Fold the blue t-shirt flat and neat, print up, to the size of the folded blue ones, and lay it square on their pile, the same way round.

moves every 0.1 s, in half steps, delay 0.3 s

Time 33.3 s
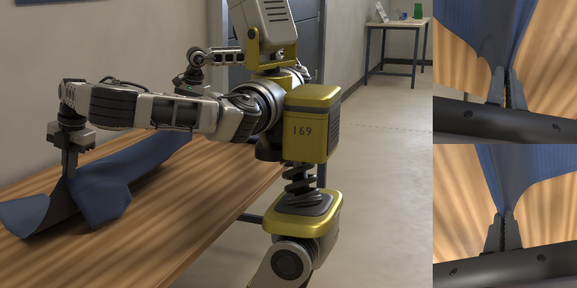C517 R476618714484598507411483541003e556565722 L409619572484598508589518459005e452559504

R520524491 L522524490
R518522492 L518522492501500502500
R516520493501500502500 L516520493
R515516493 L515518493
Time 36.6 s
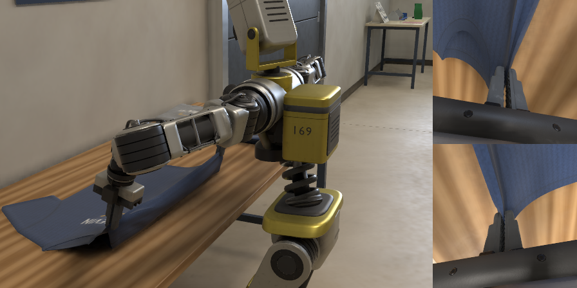C517 R503647701476596512413474541003e583577718 L436647559476596511587527459005e468574486

R522524490502500505500 L521524488502500505500
R520522491502500505500 L520524491502500505500
R518522492502500504500 L518522492502500505500
R516520493502500504500 L517520490502500505500
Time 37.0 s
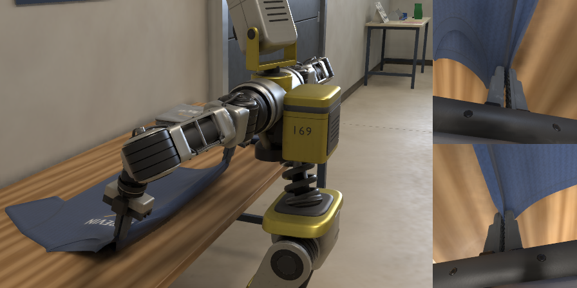C517 R508652699472595513414469540003e588577716 L442652556473595513586530459005e472576483

R516518493502500505500 L514518492502500505500
R515516493502502505500 L514518492
R513516494502500504500 L513516494502500504500
R511514495502500504500 L511512495502500504500
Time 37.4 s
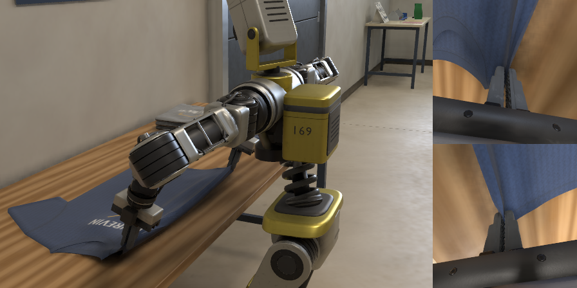C517 R512657697470594514415467540003e591577714 L445657555469594514585534460005e476577481

R507508497 L507508497
hold
hold
hold
